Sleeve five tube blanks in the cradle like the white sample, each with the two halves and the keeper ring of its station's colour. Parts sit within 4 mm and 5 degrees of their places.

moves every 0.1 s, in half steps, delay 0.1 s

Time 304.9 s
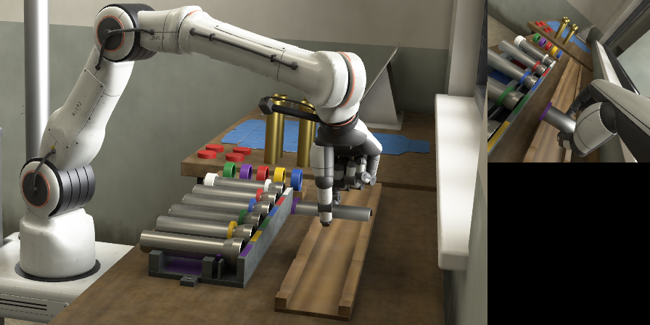C513 R544605600503600500537499593021t522537676i522595677m509564589r485560580l469559573e447531621

R490482493500532500500
R488484492500532500500
R488486492500532500500
R488488492499532498500
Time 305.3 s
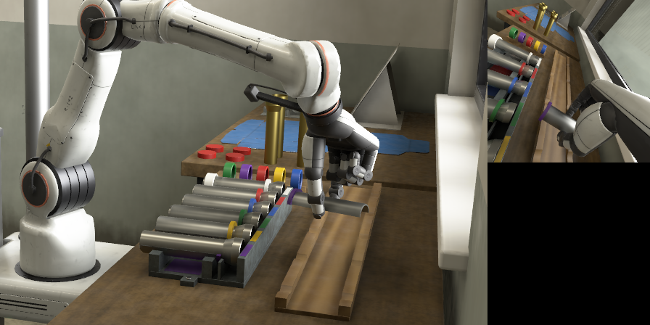C513 R542602598502600500559499581021t522537676i522595677m509564589r485560580l469559573e439527624

R486488493499532498500
R486486493499532498500
R488488492499532498500
R489490494499532498500
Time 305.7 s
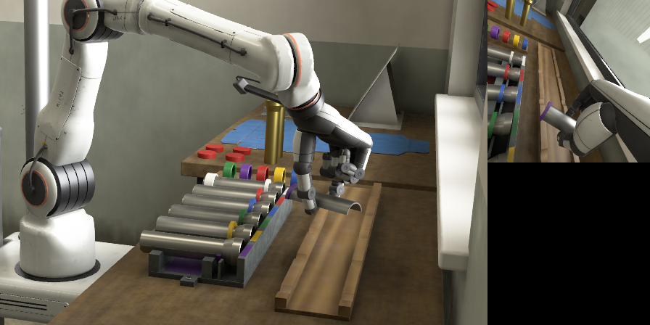C513 R539600596502600500577498564021t522537676i522595677m509564589r485560580l469559573e431524629

R489492494500532500500
R488490492498532501500
R488490492497532499500
R488490492499530498500
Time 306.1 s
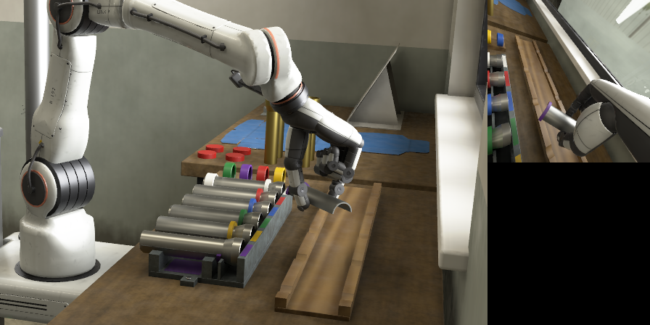C513 R537599594501600499590499543021t522537676i522595677m509564589r485560580l469559573e423522635

R488490492499532498500
R487492491497532499500
R486492493498532501500
R486492493498530501500
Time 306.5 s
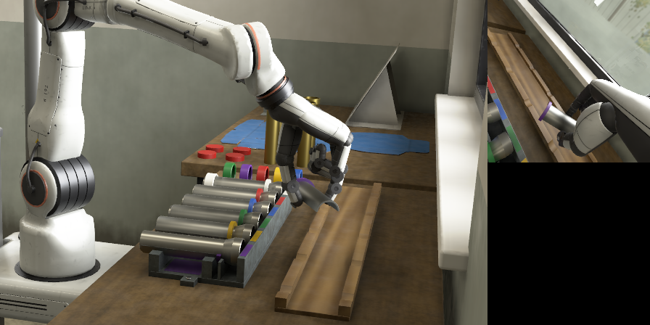C513 R535597592501600499598499519021t522537676i522595677m509564589r485560580l469559573e416521640

R485492491497532499500
R483492492499532498500
R482494491500532500500
R484494490498530501500
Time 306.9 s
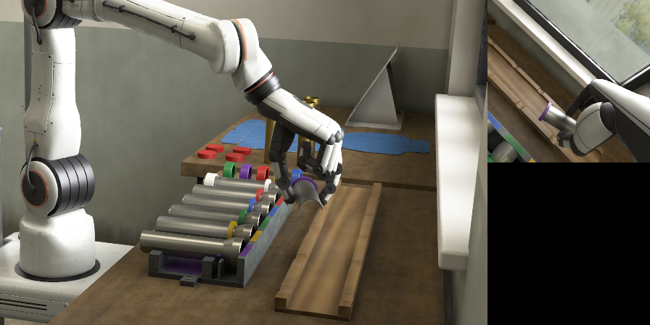C513 R531596590501600499600499494021t522537676i522595677m509564589r485560580l469559573e410521645

R484496490498530501500
R482494491498532501500
R481496491498532501500
R481496491497532499500
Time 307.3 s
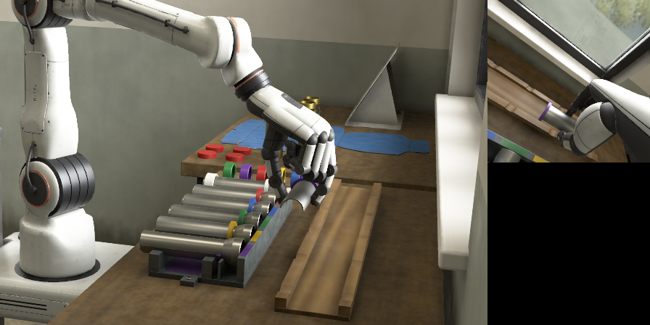C513 R527596587501600499595499470021t522537676i522595677m509564589r485560580l469559573e404521648

R478498490498532501500
R477496489498532501500
R476498487499532503500
R476498487499532503500
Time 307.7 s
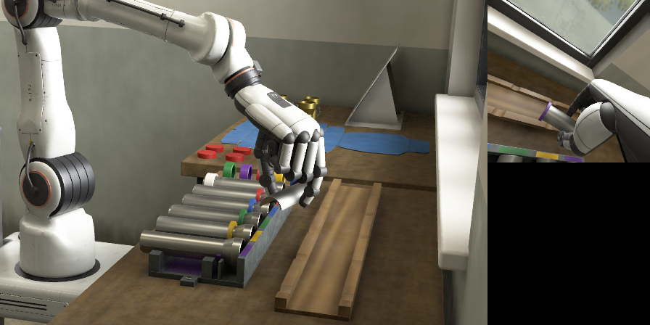C513 R522596585501600498585498447021t522537676i522595677m509564589r485560580l469559573e399522650

R477500489499532503500
R478498490498530501500
R478498490498532501500
R477498489499532503500
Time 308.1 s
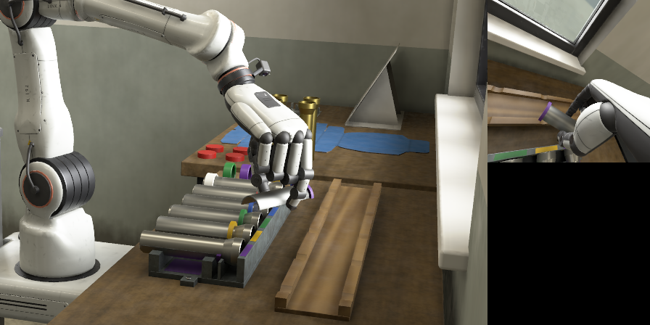C513 R517596582501600498570498428021t522537676i522595677m509564589r485560580l469559573e396523651

R477500489499532503500
R476498487499532503500
R474500488499532503500
R472500491499532503500
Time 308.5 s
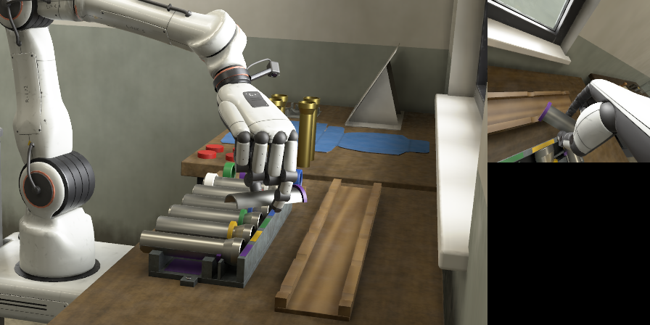C513 R512596579500600498550498413021t522537676i522595677m509564589r485560580l469559573e396523650

R468502493499532503500
R462500493499534503500
R458500495501534502500
R455502499499532503500
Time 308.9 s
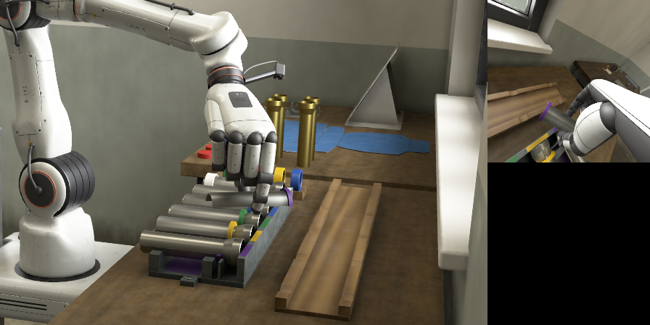C513 R504596578500600498527498404021t522537676i522595677m509564589r485560580l469559573e394523650

R449504499499532503500
R448504497499532503500
R447504496500532504500
R450504497500532504500
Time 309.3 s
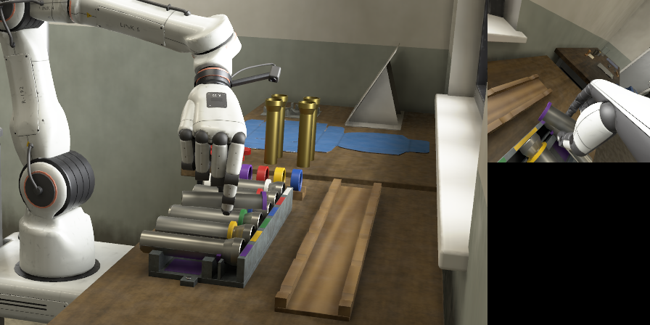C513 R493597578500600497502497400021t522537676i522595677m509564589r485560580l469559573e391524651

R450508497500532504500
R450518497500530504500
R453528498500526504500
R466538498500516504500
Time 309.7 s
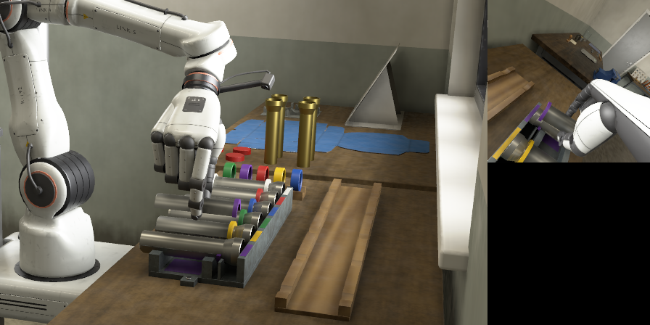C513 R482601577498600497480496402021t522537676i522595677m509564589r485560580l469559573e390524652

R478542501
R489536501501502502500
R496524500
R498512501
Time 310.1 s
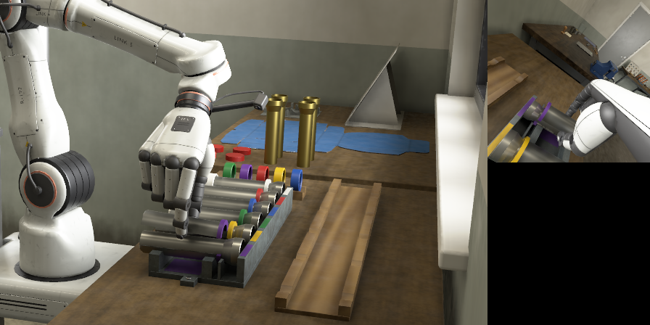C513 R479609577497600497477496403021t522537676i522595677m509564589r485560580l469559573e390524652

hold
hold
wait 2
R499500498
R499502498499500498500
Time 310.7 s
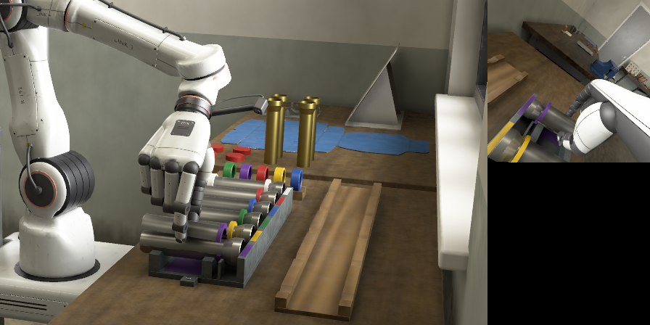C513 R479610577497600497477496403021t522537676i522595677m509564589r485560580l469559573e390524652

R499504498498500496500
R498504501498502496500
R497506499498502496500
R497508499498500496500
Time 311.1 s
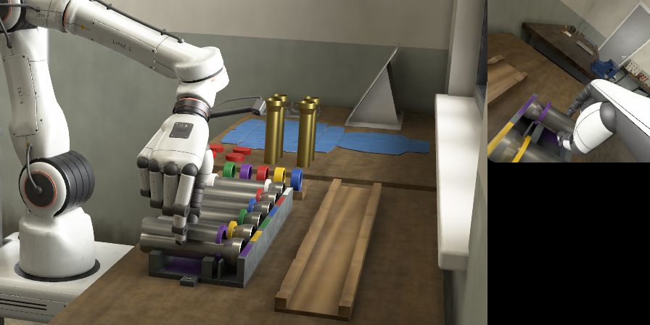C513 R479611577499600496477496403021t522537676i522595677m509564589r485560580l469559573e389524652

R497508499
R500508500
R503508501
R502508499
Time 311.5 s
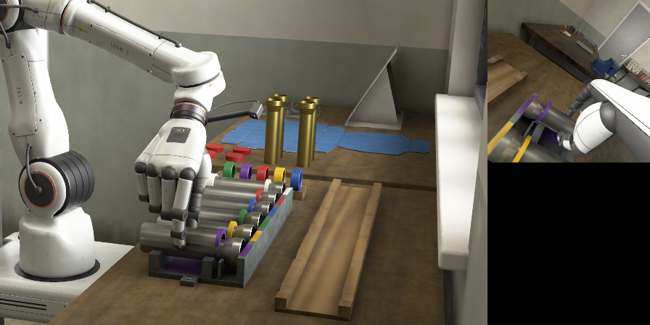C513 R479613577500600495477496403021t522537676i522595677m509564589r485560580l469559573e389524652

R500506500
R498504501
R498502501
hold
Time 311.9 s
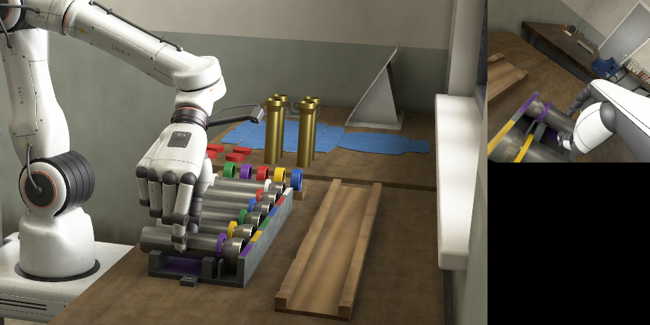C513 R479615577500600495477496403021t522537676i522595677m509564589r485560580l469559573e390524652

R500500500
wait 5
R501500497
hold
hold
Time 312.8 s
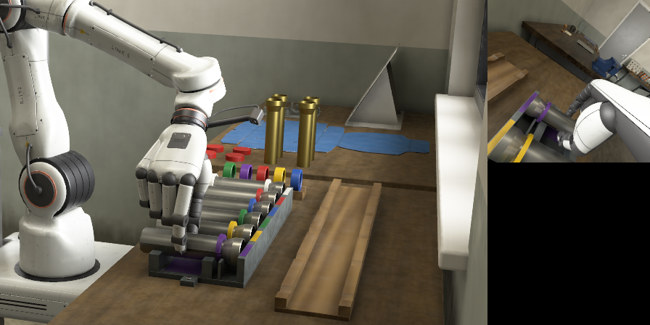C513 R479615577500600495477496403021t521537676i522594677m509564589r485560580l469559573e390524652

R500498500
hold
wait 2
R501498502
hold
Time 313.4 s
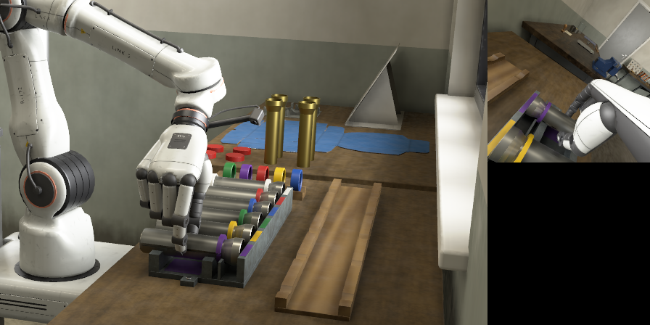C513 R479615577500600495477496403021t521537676i522594677m509564589r485560580l469559573e390524652

hold
hold
R498500501t500507499i500494499
Rt501500500i500499500
Rt500499500i500501500
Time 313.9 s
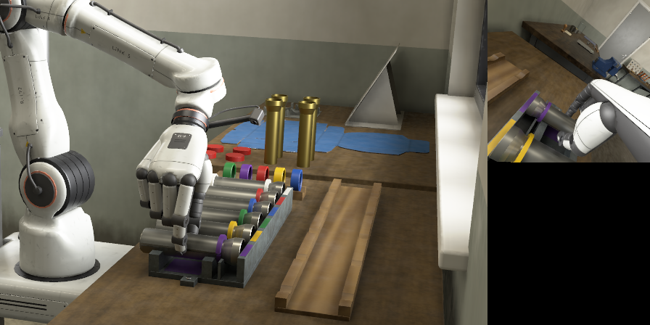C513 R479615577500600495477495403022t521537676i521596678m509564589r485560580l469559573e390524652

Rt500498500i500501500
Rt500498500i500502500
Rt500497500i500502500
hold
Rt500498500i500502500m500499505r500498503l501498503
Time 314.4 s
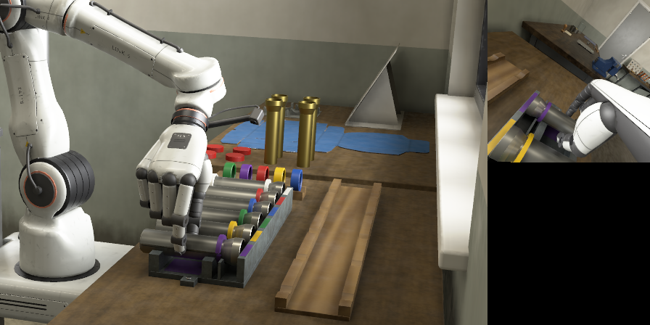C513 R479615577500600495477496403027t521533676i522598678m509564589r485560580l469559573e390524652

Ri500502500m500498510r500499505l500498505
Rt500499500i500502500m500498511r500499505l501496506
Rm499500508r500499508l501498507
Ri500501500m499499504
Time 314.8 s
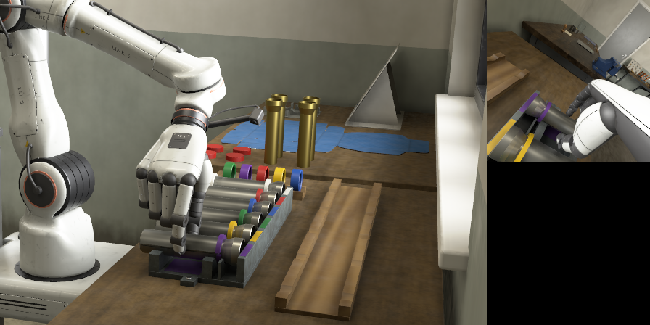C513 R479615577500600495477496403028t521532676i522601678m509562600r486558586l470555579e390524652

Rm500500503r500499506l500501504
Rm500500503r500500503l500500502
Rr500500502l500500502
hold
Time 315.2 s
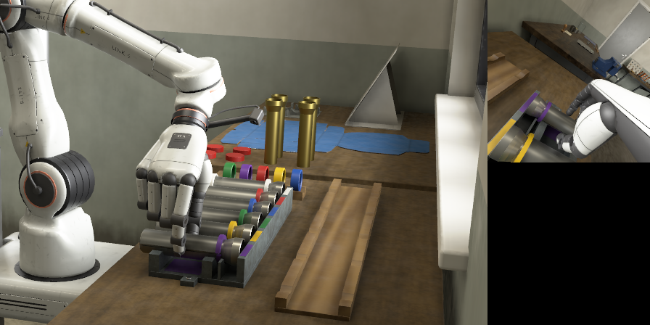C513 R479615577500600495477496403029t521532676i522602678m509561605r486557593l470555584e390524652

hold
R502492499
R502484499
R500476500
R498472501
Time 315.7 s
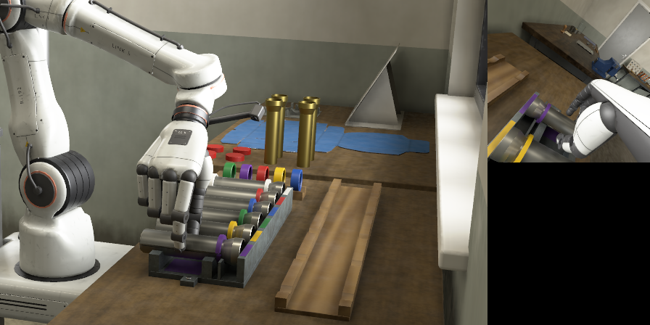C513 R479612577500600495477496403029t521532676i522602678m509561605r486557593l470555585e389524652

R500480500
R500494500
hold
hold
R502490504t500496500i499503500
